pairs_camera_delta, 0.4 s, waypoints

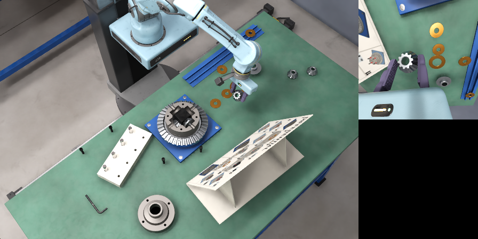R 209 -110 1573, -14 63 77, -66 -64 40, 45. Base. Camera 1453, -4 -49 -87

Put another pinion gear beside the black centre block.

position x=-107 y=+12 z=-28 rotation rx=+17.6 ry=+17.0 rz=-10.3 grip=-9
